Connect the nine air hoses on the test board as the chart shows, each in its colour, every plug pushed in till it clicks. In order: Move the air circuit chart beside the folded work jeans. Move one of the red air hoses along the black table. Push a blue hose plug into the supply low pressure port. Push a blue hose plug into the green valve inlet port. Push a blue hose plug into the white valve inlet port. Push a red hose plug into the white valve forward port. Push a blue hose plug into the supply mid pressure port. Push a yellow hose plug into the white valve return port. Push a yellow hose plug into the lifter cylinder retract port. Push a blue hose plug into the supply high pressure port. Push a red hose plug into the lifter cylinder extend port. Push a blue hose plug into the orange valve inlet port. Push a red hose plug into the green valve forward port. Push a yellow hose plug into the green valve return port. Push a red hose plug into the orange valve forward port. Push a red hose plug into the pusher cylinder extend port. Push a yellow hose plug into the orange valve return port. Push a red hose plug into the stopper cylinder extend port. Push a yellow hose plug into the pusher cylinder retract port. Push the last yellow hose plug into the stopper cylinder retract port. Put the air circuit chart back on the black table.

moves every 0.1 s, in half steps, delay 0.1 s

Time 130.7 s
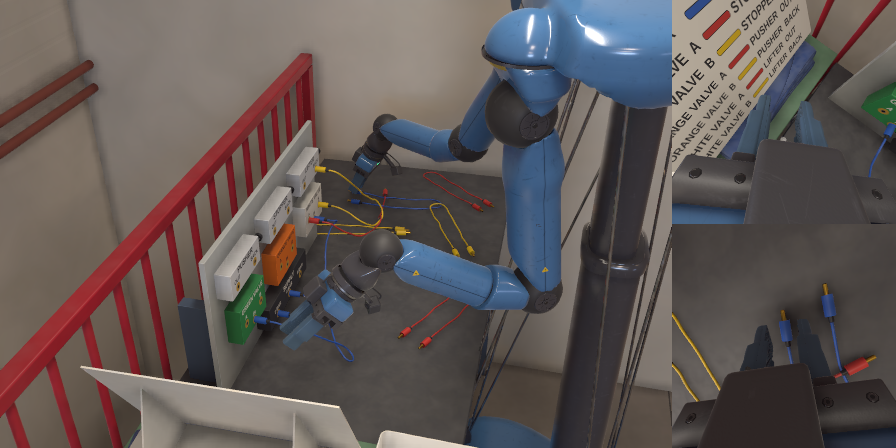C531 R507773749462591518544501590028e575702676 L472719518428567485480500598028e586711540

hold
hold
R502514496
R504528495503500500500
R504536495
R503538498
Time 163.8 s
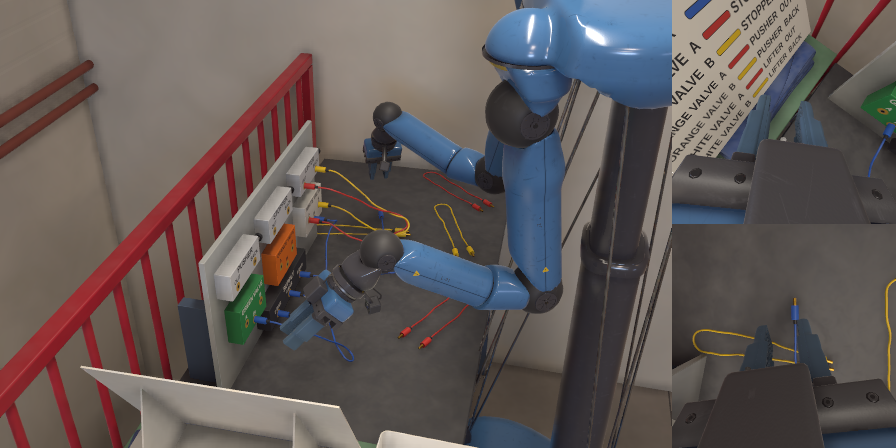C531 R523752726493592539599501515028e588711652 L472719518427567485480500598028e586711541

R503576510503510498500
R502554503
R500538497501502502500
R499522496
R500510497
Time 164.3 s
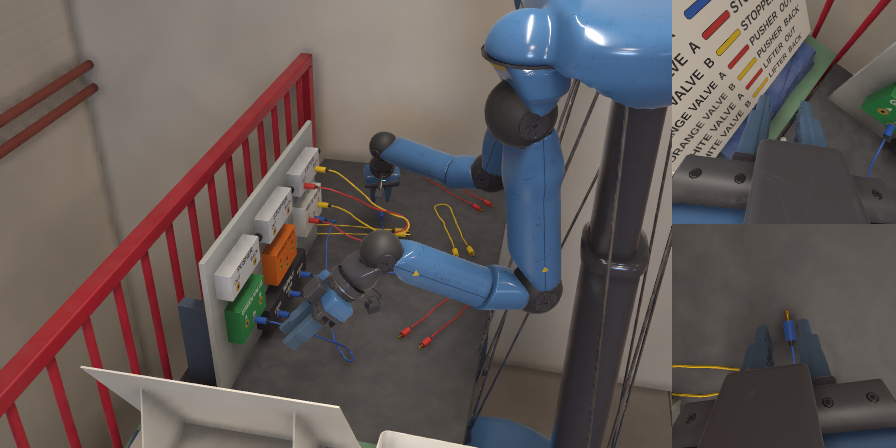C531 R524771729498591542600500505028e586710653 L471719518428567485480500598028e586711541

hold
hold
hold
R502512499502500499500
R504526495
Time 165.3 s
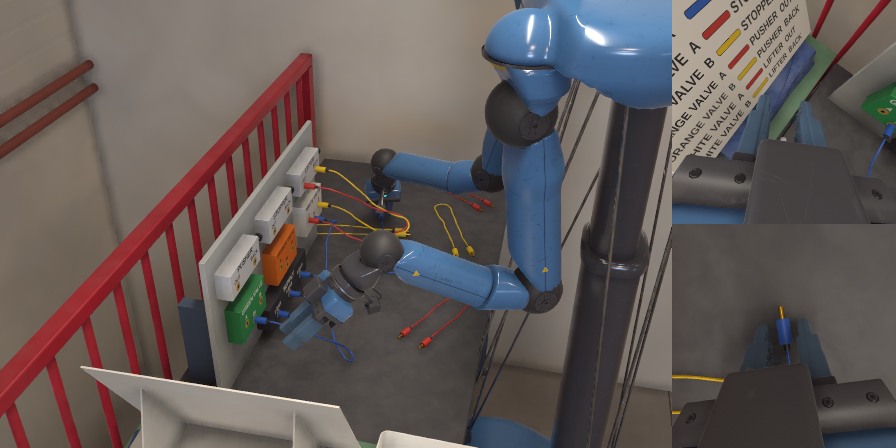C531 R525782728498591542600500505028e586710653 L472719518428567485480500598028e586711541

R503512500500500500472
hold
hold
hold
hold
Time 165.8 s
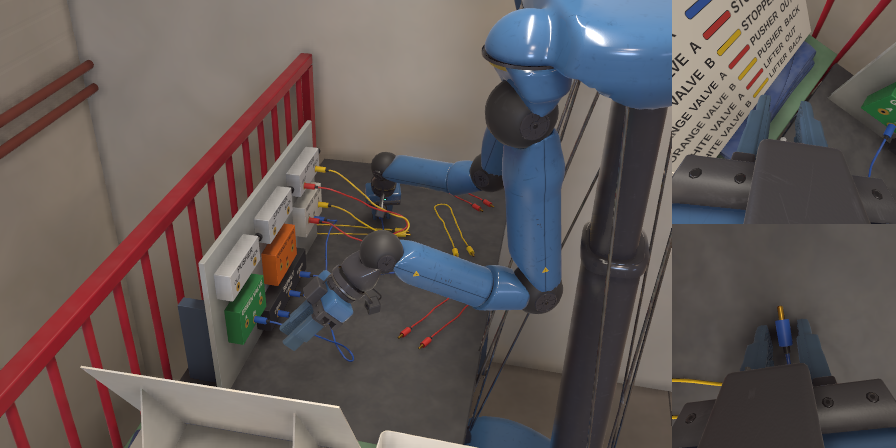C531 R525784728498591542600500505022e586710654 L472719518427567485480500598028e586711541

hold
R503500500
R501488502
R500470500
R506446495499500498500
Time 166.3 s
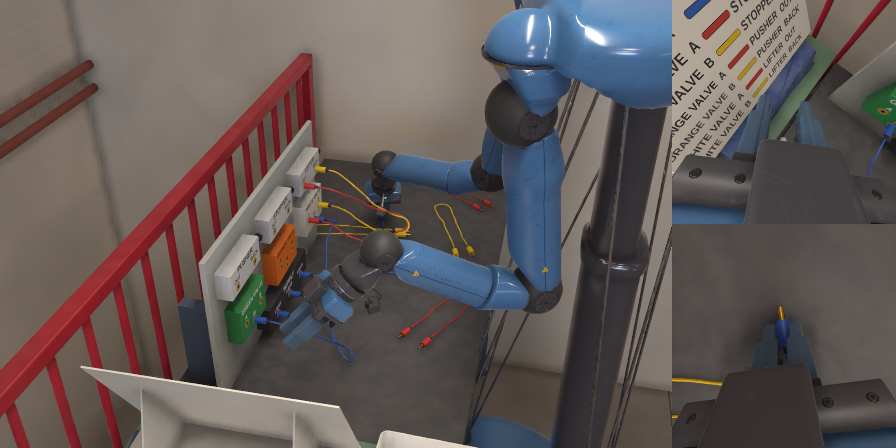C531 R525782728498591542600500505012e586710653 L472719518428567485480500598028e586711541

R520432487498500497500
R553436470494498492500
R584448451489496486500
R600454433485494484500
R599456422483492485500
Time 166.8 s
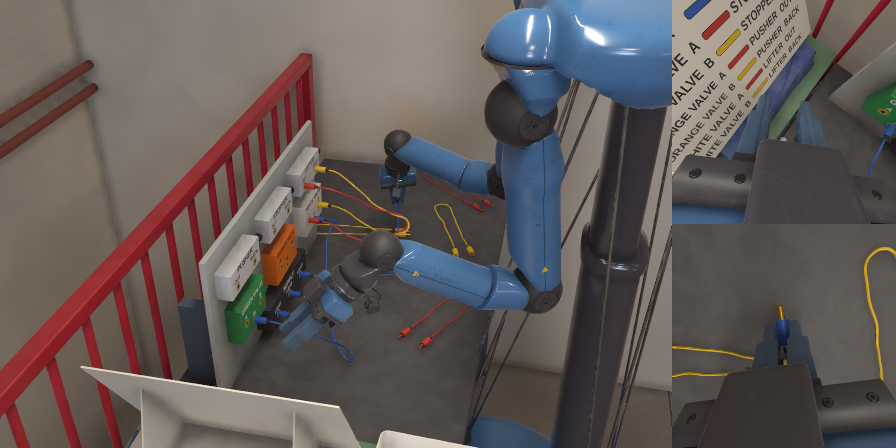C531 R539766720504593537599493507012e595712647 L471719518428567485480500598028e586711541

R585456410482490486500
R566456399482484486500
R535460385483474488500
R508466376483466491500
R485478375484460492500
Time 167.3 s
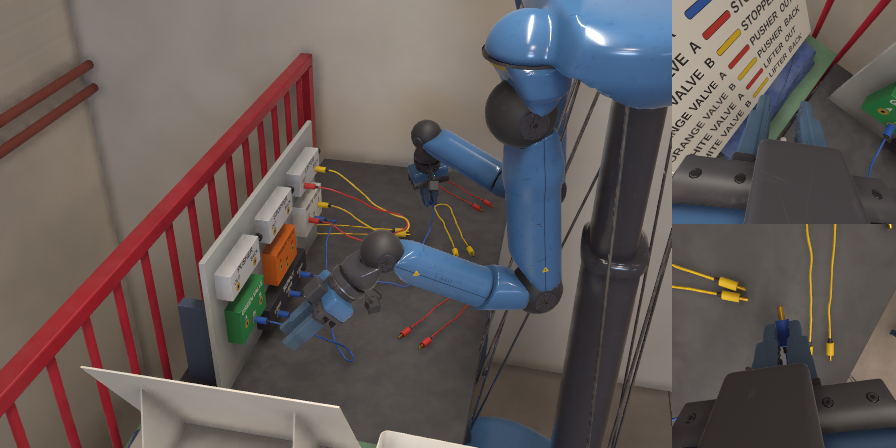C531 R556754693509597524595484526012e612711632 L472719518427567485479500598028e586711541

R468488379485456494500
R456498380488454497500
R452508381489454499500
R455516381492454499500
R456520383493454500500
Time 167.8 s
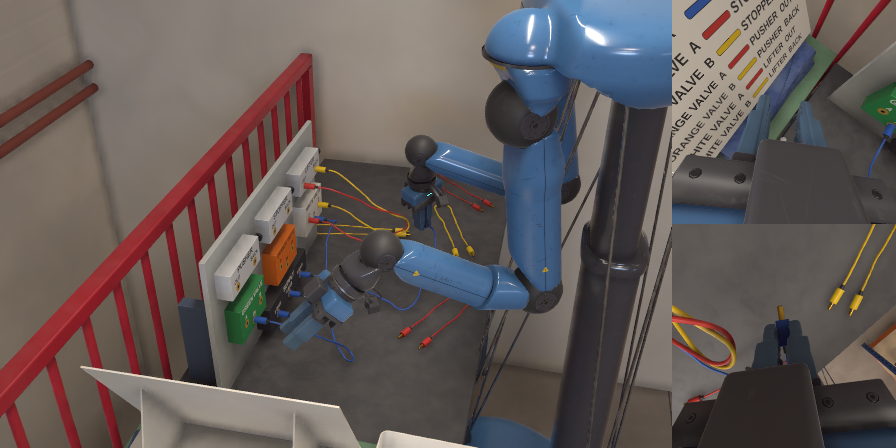C531 R546753660506598518575484564012e621710637 L472719518428567485479500598028e586711541

R456518383492456503500
R453516385494456505500
R443512390494458509500
R430508395495462514500
R404496417496470518500
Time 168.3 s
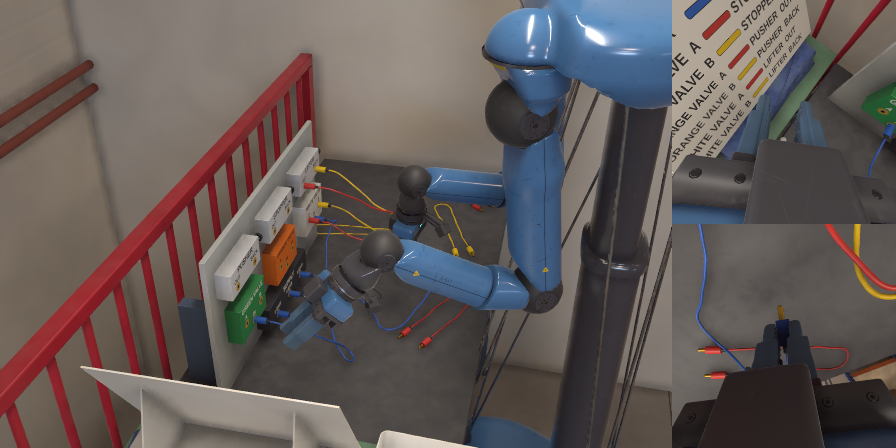C531 R533757629494599514544490589012e613712644 L472719518428567485479500598028e586711541

R380484446495478524500
R367474471498484527500
R366468489501490527500
R375466498502492526500
R388470502503494523500
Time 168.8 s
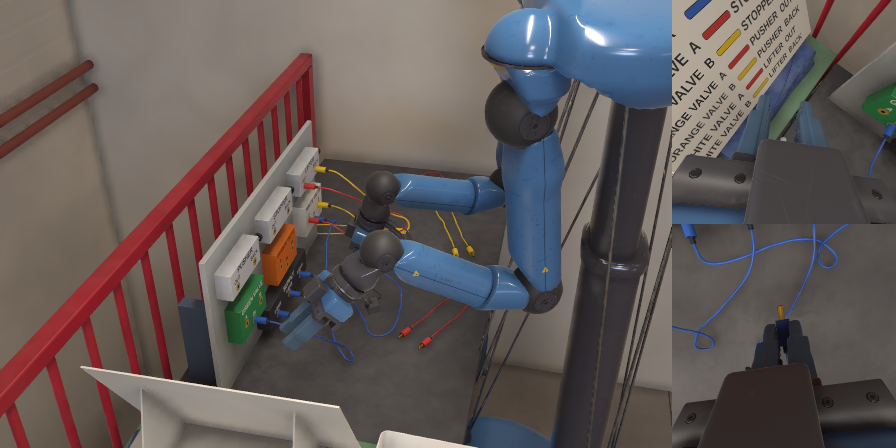C531 R500752618471595511530498595012e593712638 L471719518428567485480500598028e586711541

R406482509503496518500
R424496513503496513500
R441512512502498509500
R454520512
R467516510
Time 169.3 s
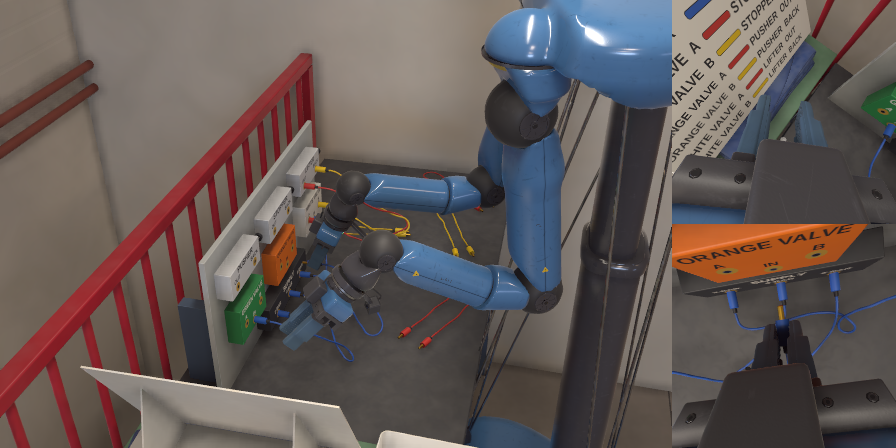C531 R479751620460591511527500596012e580710635 L472719518428567485480500598028e586711541

R479510506
R490504503
hold
hold
R494498502502500503500
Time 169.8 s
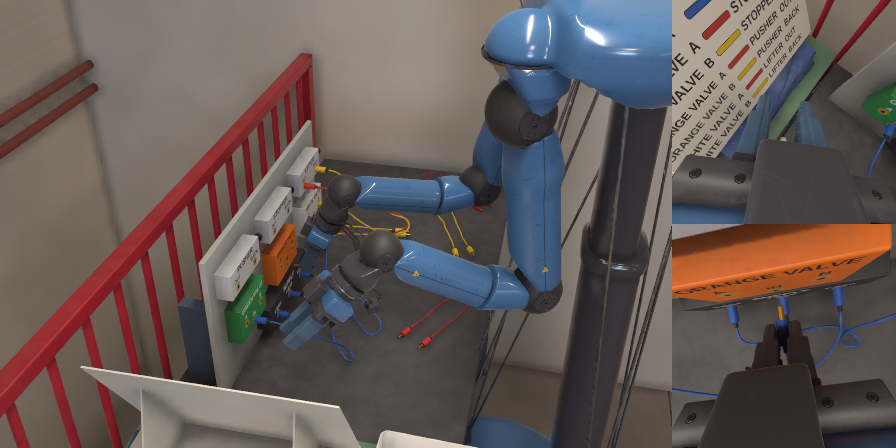C531 R475753621459591511527500596012e576709634 L472719518428567485480500598028e586711541

R487496503502500506500
R487498503
R491500504
R492498503
R491498502
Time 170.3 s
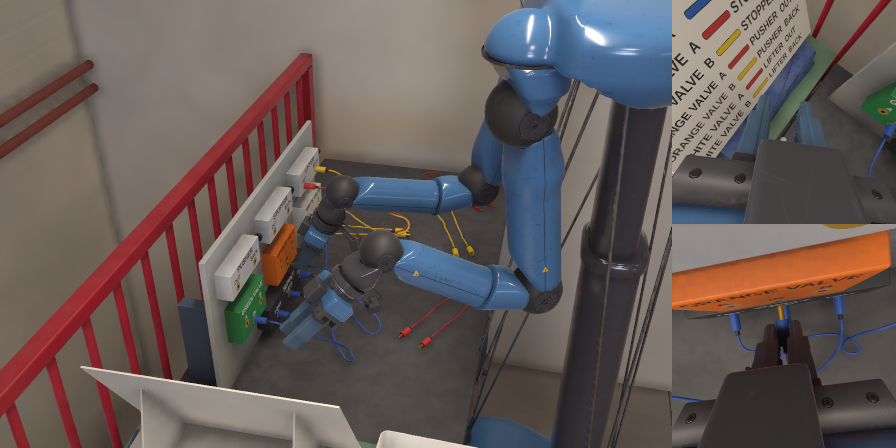C531 R472752622457590512527500596012e575708634 L471719518428567485480500598028e586711541

R490500503
R487500503
R482498503501500502500
R479498506
R479498506
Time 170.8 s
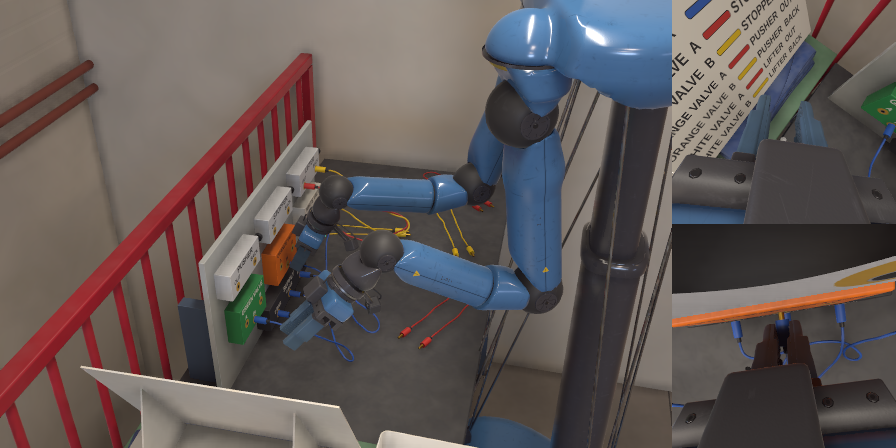C531 R469753623457590512527499596012e572707634 L472719518427567485480500598028e586711541

R479498506
R480498507
hold
R492500503
R498500504
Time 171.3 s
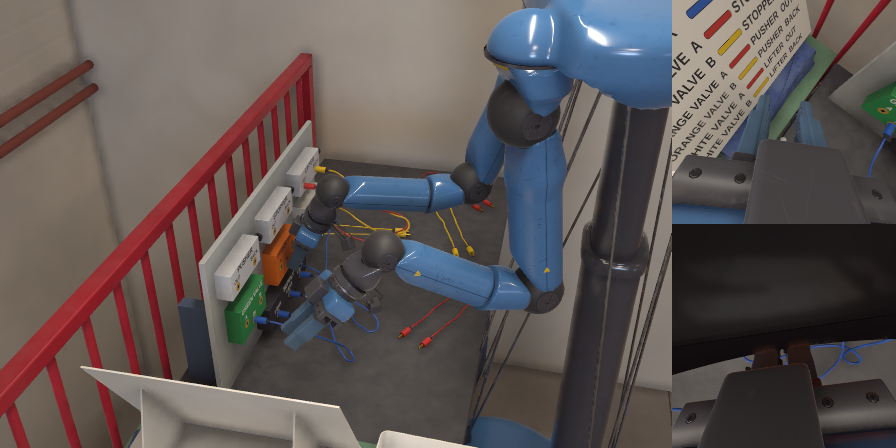C531 R468753623458590512527499596012e570707634 L472719518427567485480500598028e586711540

R503500500500500503500
R507498500
R509498498
hold
hold
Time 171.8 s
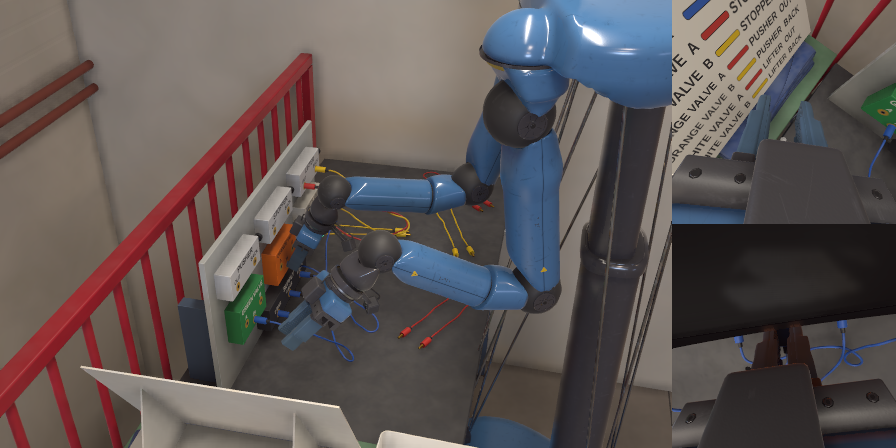C531 R468753623456589512527500596012e572707634 L471719518428567485480500598028e586711541

R507498500500500500516
hold
R509498498500500497500
hold
hold
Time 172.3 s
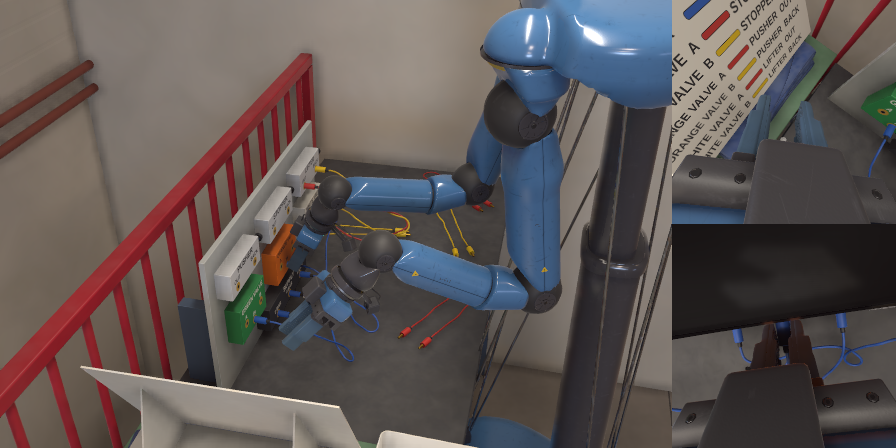C531 R469753623457589512526500596022e572707634 L471719518428567485480500598028e586711541

hold
R500498500
R504490499
R512478496
R530464493
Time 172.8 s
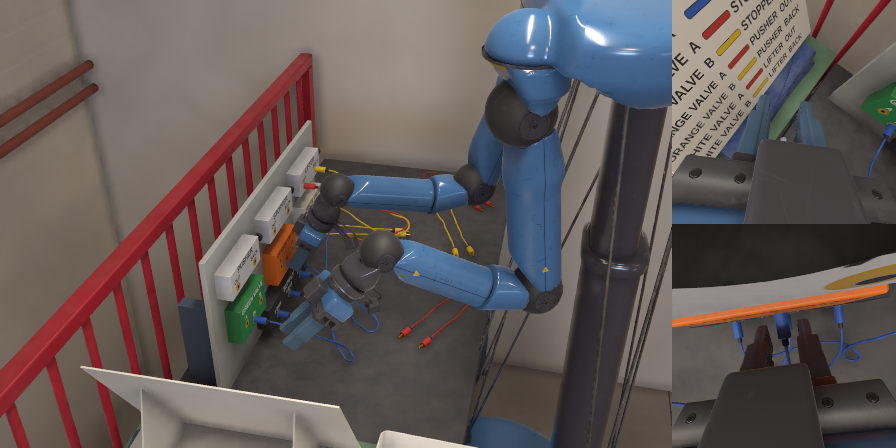C531 R470751623457589512526500596028e572708634 L471719518428567485480500598028e586711541

R544448492
R541424501
R531402514500502500500
R525394536499504498500
R525400559497506500500
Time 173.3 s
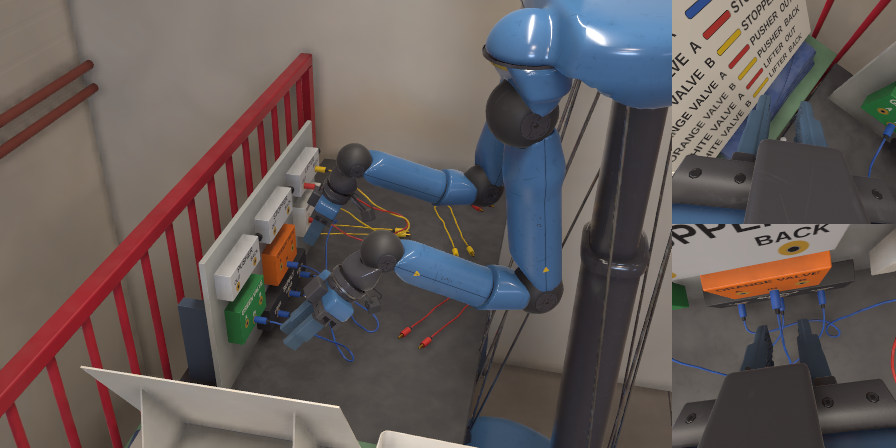C531 R480731624456589512527500596028e577709635 L472719518427567485480500598028e586711541

R528424589498508504500
R532452614499510506500
R539472624499512508500
R546486623499514508500
R547494620502516509500
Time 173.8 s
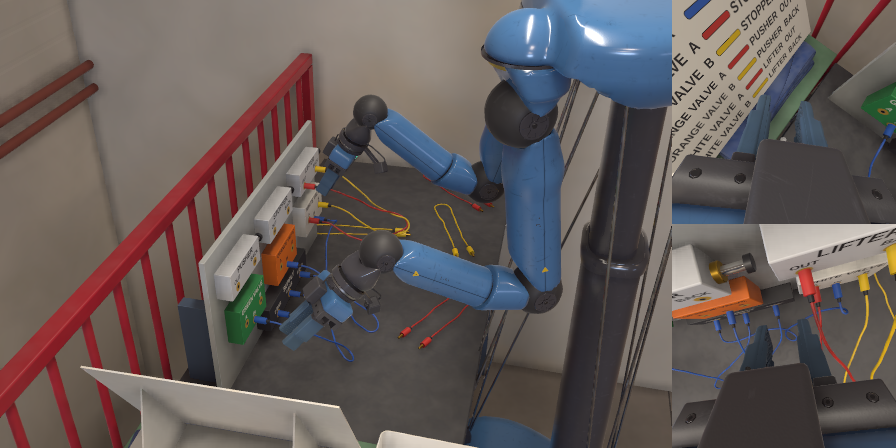C531 R488716651453587514535504593028e580710641 L471719518427567485480500598028e586711541

R547496618503518510500
R555500611504518512500
R563502608504520512500
R572500604507522512500
R579498600508522514500
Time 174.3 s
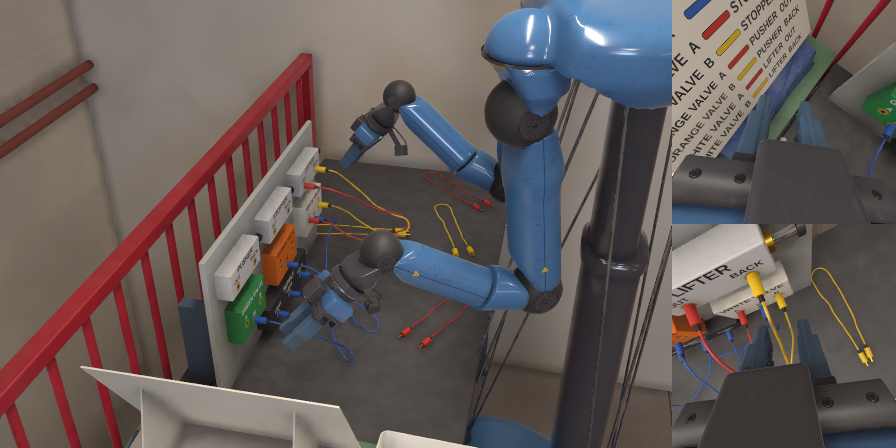C531 R503715682447582524550507586028e594712644 L471719518428567485480500598028e586711541

R587496594510524513500
R592496588513524513500
R579506580516524511500
R559516571519522508500
R532522551518514504500
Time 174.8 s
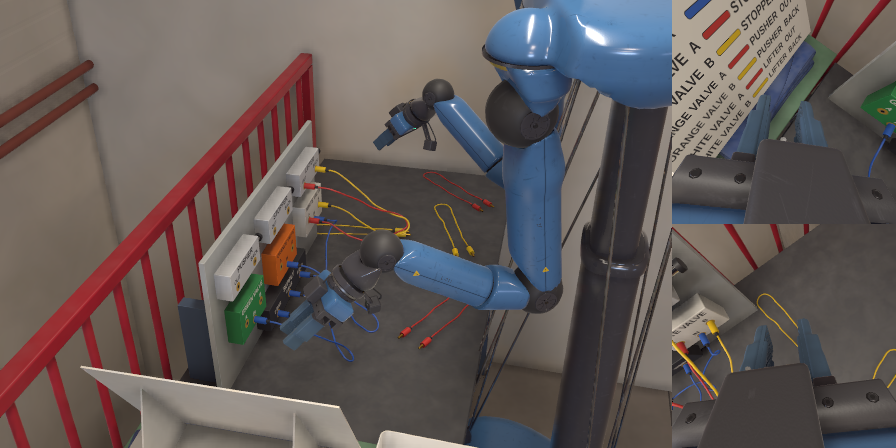C531 R525716706445572543566505575028e608712635 L472719518427567485480500598028e586711541

R511522531516508501500
R502514516
hold
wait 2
L502498499
R500490500e500490500 L500488500e500490500
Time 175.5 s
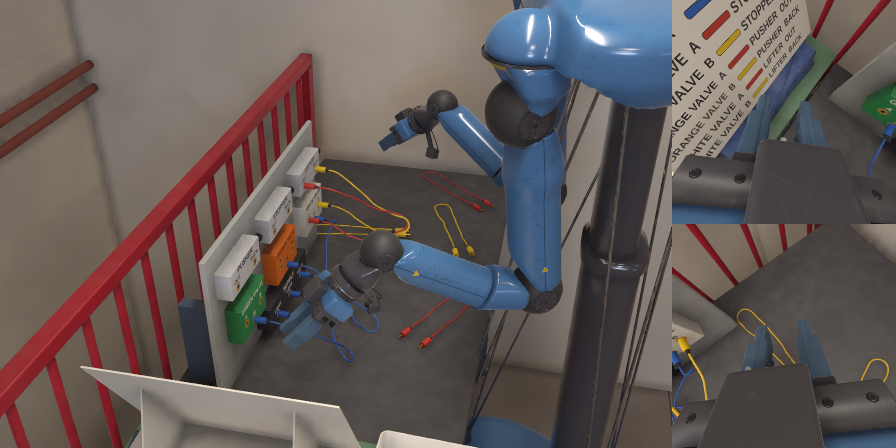C531 R528719712447567552570500572028e612711630 L472719518427567485480500598028e586711541

R500474500e500474500 L500474500e500474500
R500462500e500462500 L500462500e500462500
R500462500e500460500 L500462500e500460500
R500472500e500470500 L500472500e500470500
R500488500
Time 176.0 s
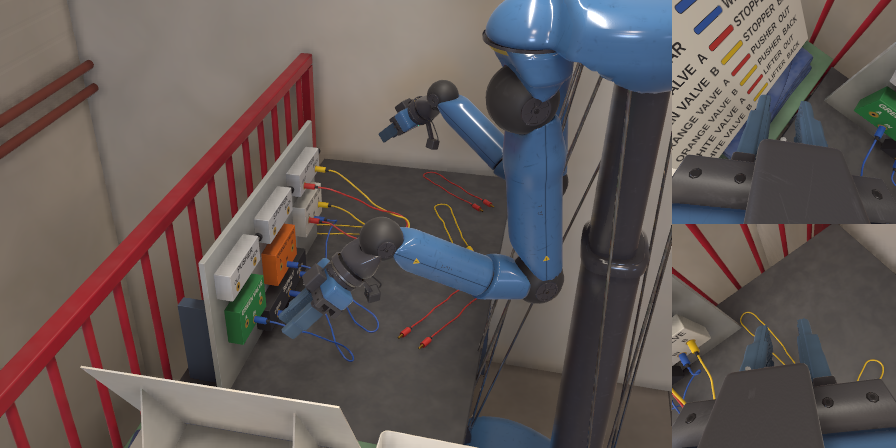C531 R528712712447567552570500572028e612704631 L472712518427567485480500598028e586704541

hold
hold
R500498500 L500498500
hold
R503500498
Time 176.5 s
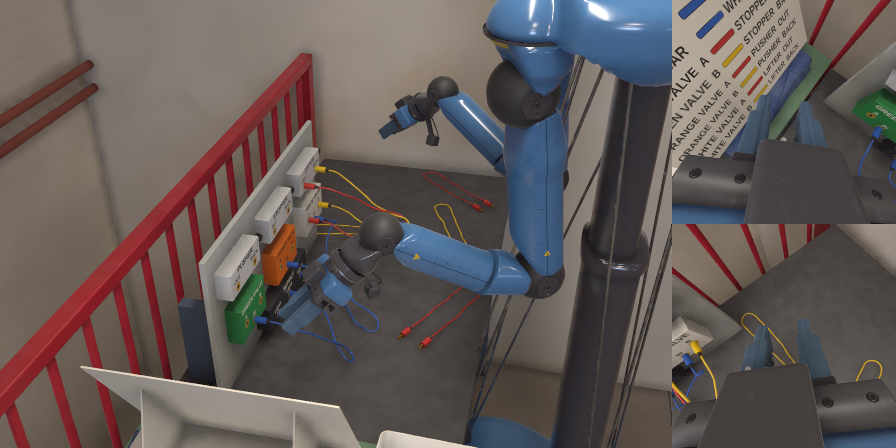C531 R528711712447567552570500572028e612703631 L471710518428567485480500598028e586702541

R506508488501498494500
R511518474500494487500
R516528458501488479500
R514538439501482474500
R495550418498470474500
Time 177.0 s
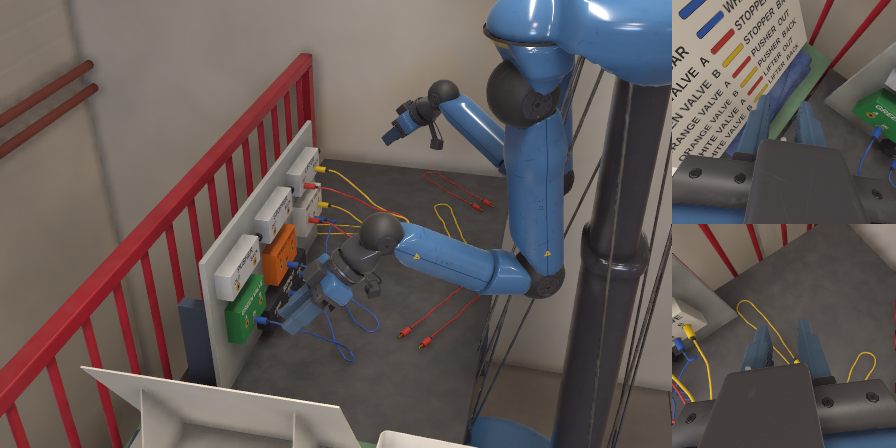C531 R530714707451571550566493575028e615702629 L472710518427567485480500598028e586702541

R479558403493460475500
R469560397491456479500
R467558397490452480500
R473558392489450483500
R480558385488450484500
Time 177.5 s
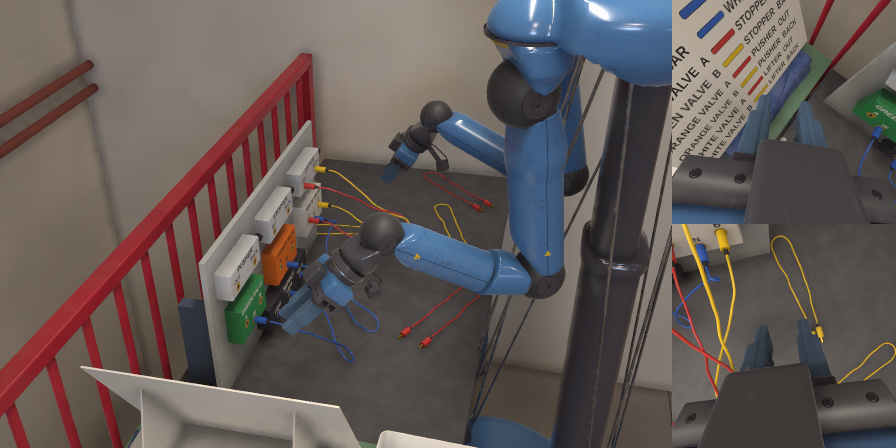C531 R525730681454584529532485594028e622701631 L472710518427567485480500598028e586702541

R488558379488450484500
R494556376489450486500
R504554376489450486500
R512554377490450487500
R517552381490450490500
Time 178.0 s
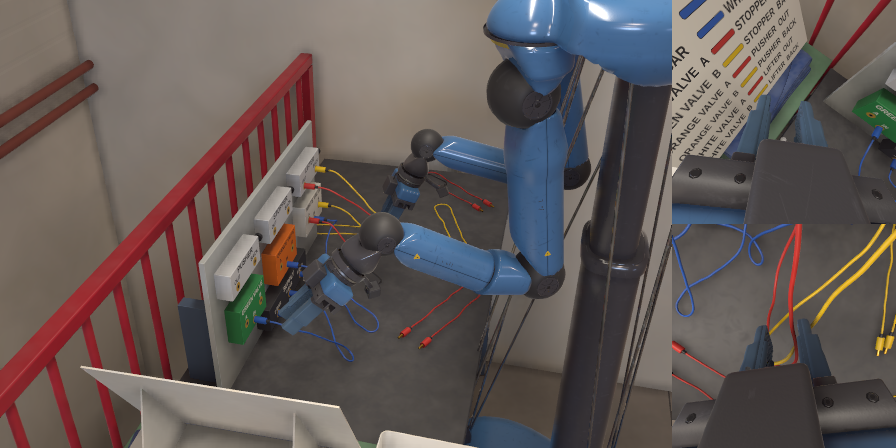C531 R523745649460592501485492599028e625700638 L472710518428567485479500598028e586702541

R520548384491450492500
R520548384492450496500
R519548383492452499500
R518546388491458504500
R516540399492464509500
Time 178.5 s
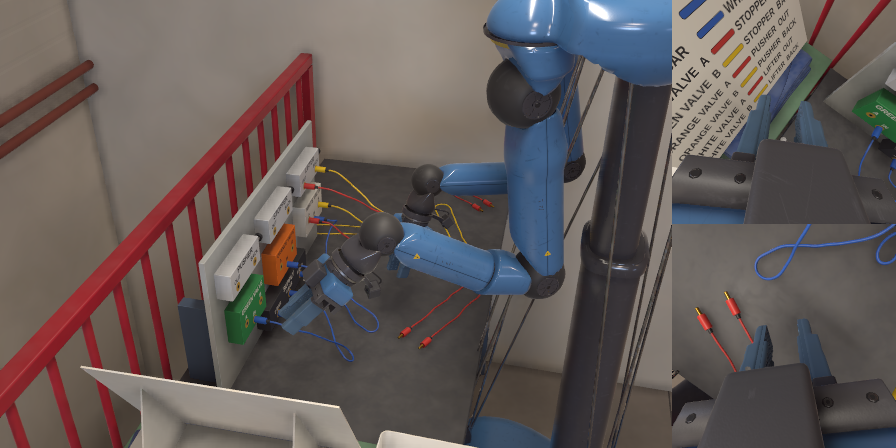C531 R529759617471593479442500581028e624701646 L472710518428567485480500598028e586702541

R513540422493472508500
R511538449495482504500
R508534474497492502500
R504526492
R500514500
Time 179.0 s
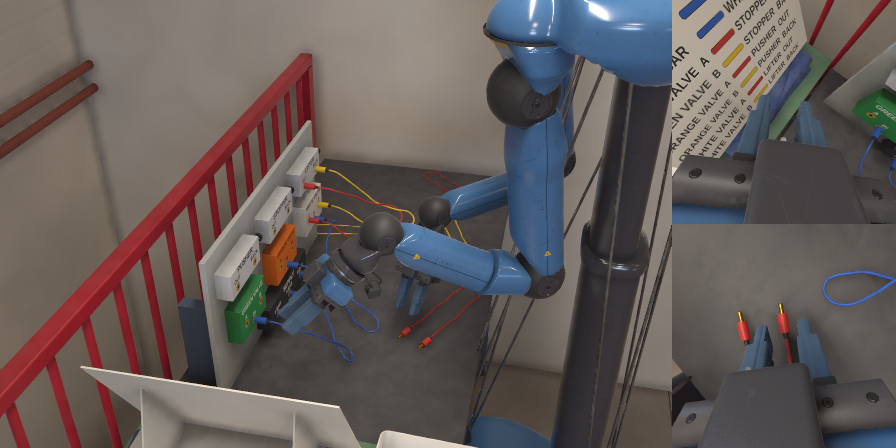C531 R533770599472591469425499566028e620701650 L472710518428567485480500598028e586702541

hold
hold
hold
hold
R499510496
R500524493
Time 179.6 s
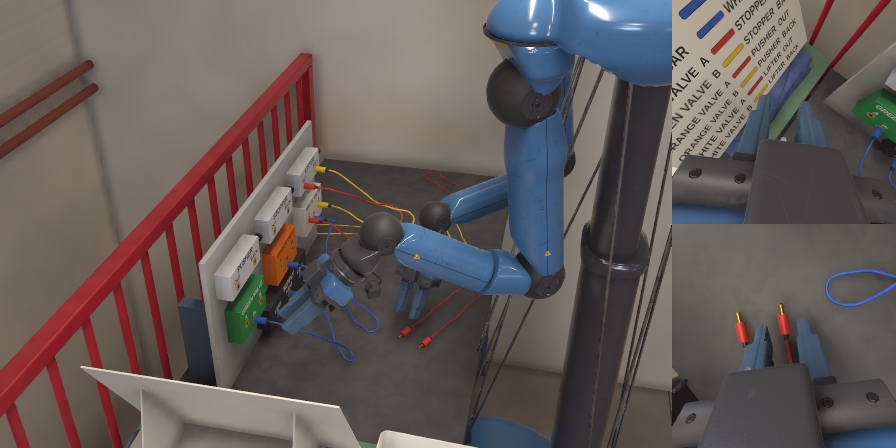C531 R533772599472591469425500567028e620701650 L472710518427567485480500598028e586702541

R501534494
R500536497497500500500
R502534499
R502528503500500500500
R501520502
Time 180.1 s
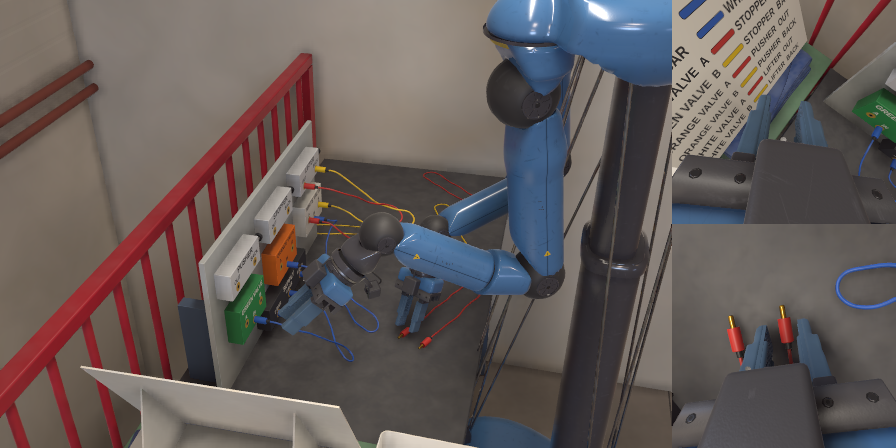C531 R533782598472590468425501566028e618702649 L472710518428567485480500598028e586702541

R497512500500500500472
hold
R500502500
hold
hold
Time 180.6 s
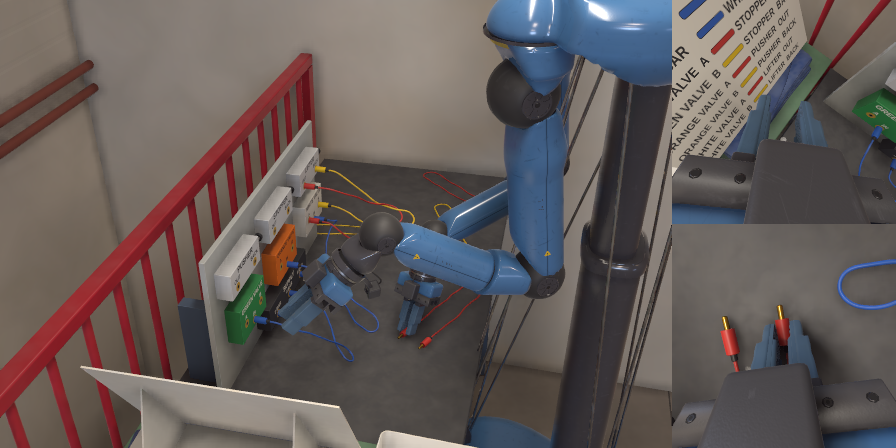C531 R532784598472590468425501566013e617702648 L472710518427567485480500598028e586702541

hold
R501498502
R500486500
R497470500
R497448500
R496430498499502498500
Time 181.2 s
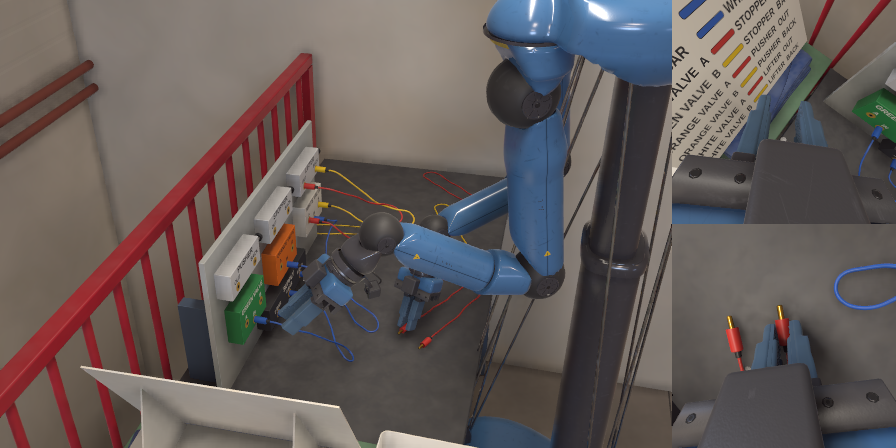C531 R532779598472591468425501566012e618702649 L472710518428567485480500598028e586702541

R484412489494508495500
R467406480488516491500
R437430467486530491500
R412458457483544491500
R404474450480548490500
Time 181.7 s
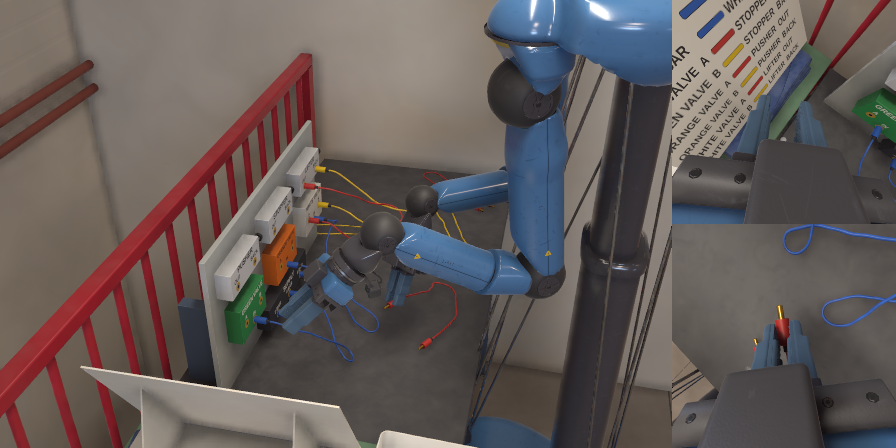C531 R522759592471589465439511578012e614703647 L472710518427567485480500598028e586702541

R404478447478548491500
R407476445478550491500
R406472443478548491500
R407468440477548493500
R407466438477546493500
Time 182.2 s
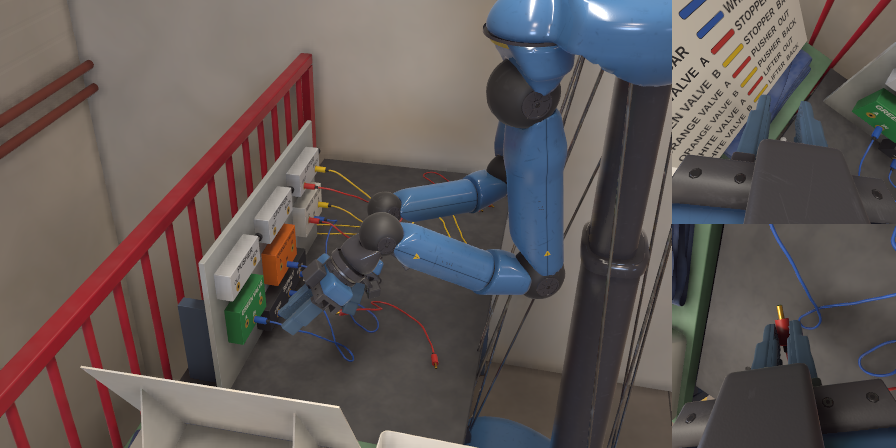C531 R496752577462585462482533593012e591703636 L472710518427567485479500598028e586702541

R410460438477544493500
R415456442477544493500
R424462453482540499500
R429472469488532504500
R436496486496518505500
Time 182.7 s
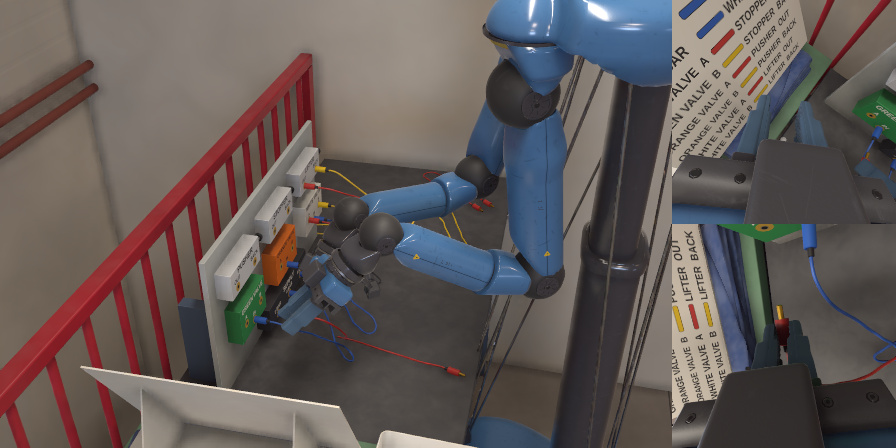C531 R472742561451579464520551584012e572697624 L471710518428567485479500598028e586702541

R446518499504508505500
R455524504
R464518502
R474512502
R482508503
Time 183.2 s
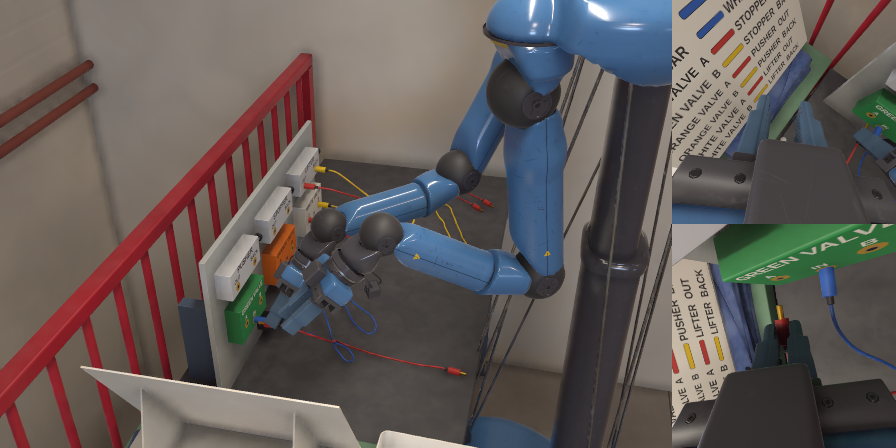C531 R459746560447578467524550583012e561691618 L471710518428567485480500598028e586702541

R492504503
hold
hold
R495504506
R487506513
R486504508
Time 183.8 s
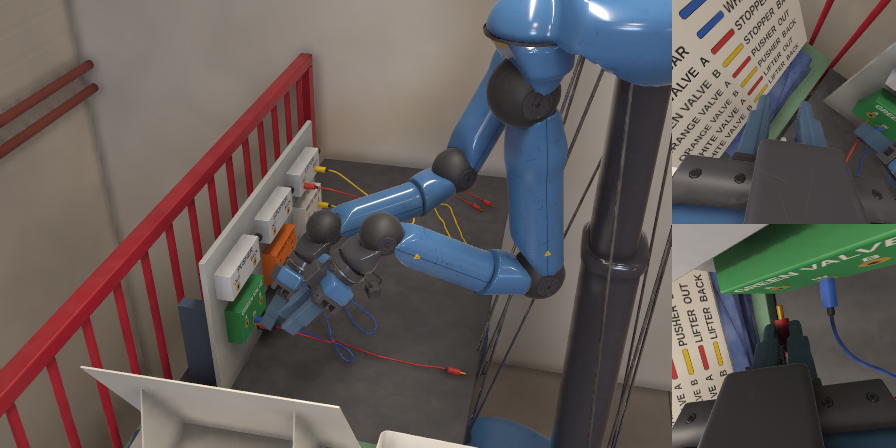C531 R457747561447578467524550583012e558690618 L472710518427567485480500598028e586702541

R490502503
R491502502
R490500503
R488498504
R486500505
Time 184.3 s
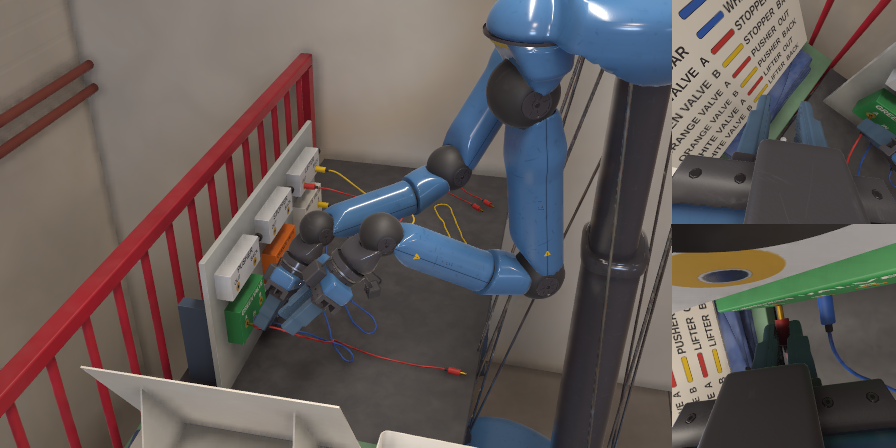C531 R454748562447578467523550583012e555688617 L472710518428567485480500598028e586702541

R482500509
R479500509
R477500510
R476500511
R479502509
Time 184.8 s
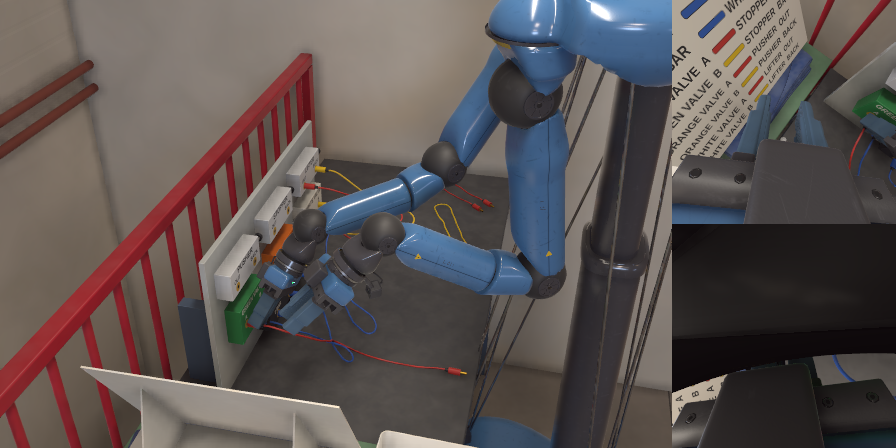C531 R451747563448579467523551583012e551685617 L472710518427567485479500598028e586702541

hold
R488502507
R492502506
R498502504
R501504502
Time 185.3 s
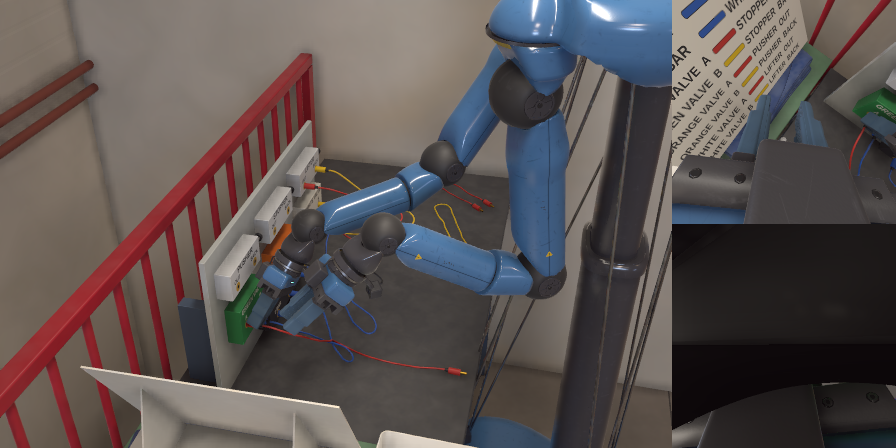C531 R451748563448579467523551583012e551685617 L472710518427567485480500598028e586702541

R502504503
hold
hold
R502504503502500499516
hold
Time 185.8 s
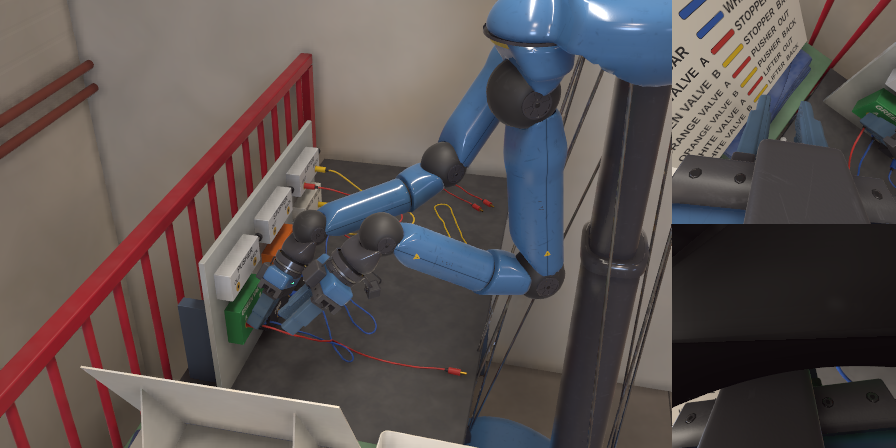C531 R451748563447578467523551583012e552686617 L471710518427567485480500598028e586702541

hold
hold
R500498500
R507490502
R516482505
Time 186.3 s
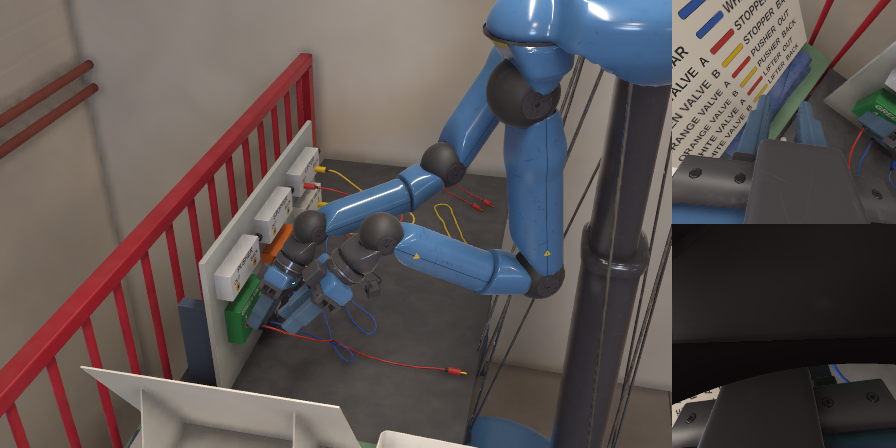C531 R451748564447579467523550583028e552686617 L472710518428567485480500598028e586702541

R539474508
R559464511502502499500
R577464532506504495500
R590464555510508493500
R596466573513512490500
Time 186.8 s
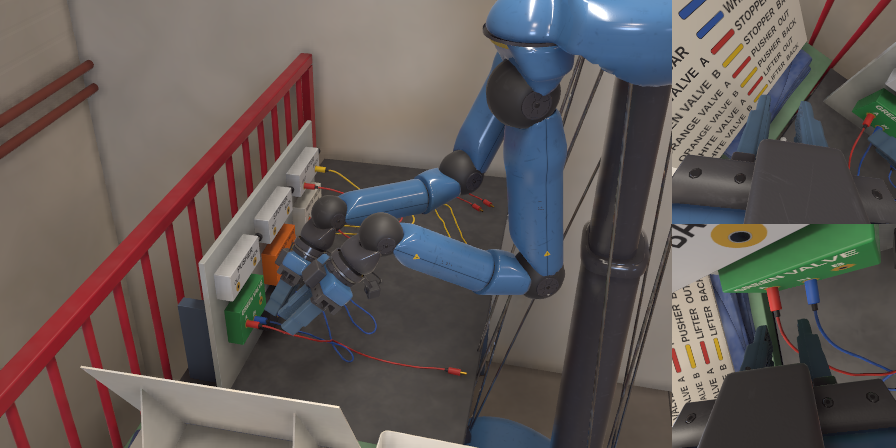C531 R463740568448580470525548584028e565694622 L471710518428567485480500598028e586702541

R596468586516510491500
R585474601520502490500
R572484614523494490500
R557496617526484491500
R546504616527474489500
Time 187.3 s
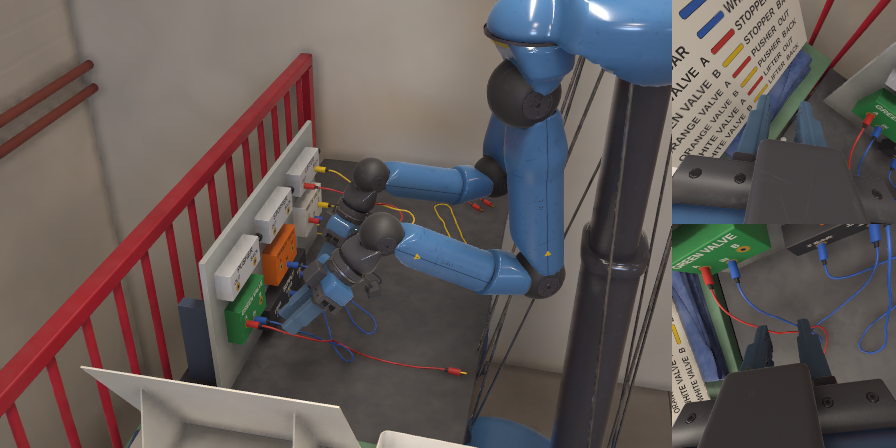C531 R487732593454587485531532589028e584702633 L472710518427567485480500598028e586702541

R542508611526464488500
R544510607524460489500
R548510602523456490500
R550512595520452490500
R548514589517450489500
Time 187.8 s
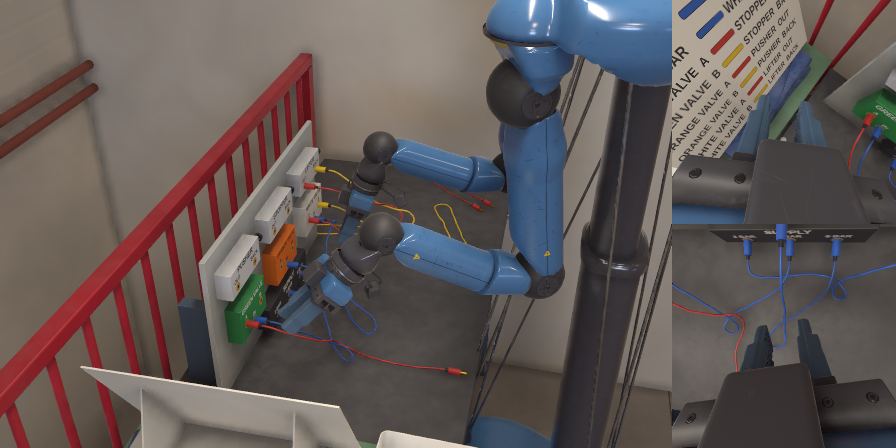C531 R499734623465593492501509600028e595704640 L471710518427567485480500598028e586702541

R547516585516448491500
R545516579514446495500
R543514573510444497500
R547512568506444498500
R552512561506444501500
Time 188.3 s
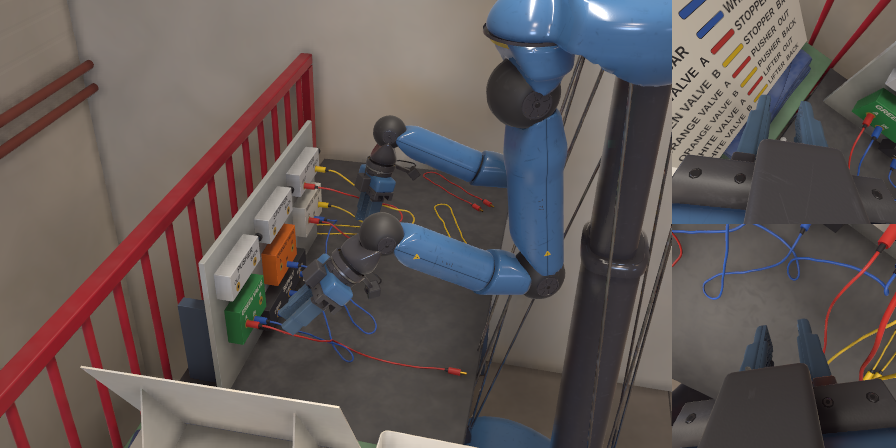C531 R512738645475596489453498588028e602704641 L472710518427567485480500598028e586702541

R560514555505444504500
R563514553504444505500
R562516548504444505500
R558516543503444508500
R559516538502444509500
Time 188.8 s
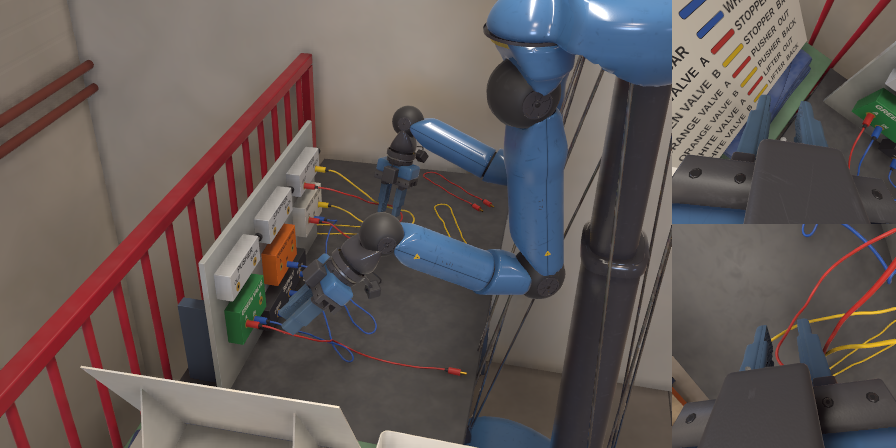C531 R527742661480596480415493552028e608703637 L472710518427567485480500598028e586702541

R562514535500446510500
R567520532500448510500
R574532531499450508500
R582544535497456502500
R588554539495464494500
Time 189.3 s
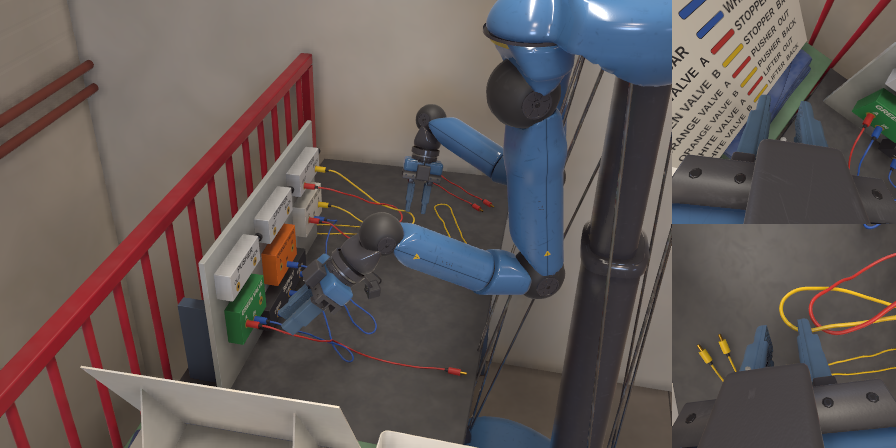C531 R545747671483594470401484504028e610703631 L472710518427567485480500598028e586702541

R587564534492476483500
R582570528489488476500
R566566520490494477500
R547560509492496483500
R526548505
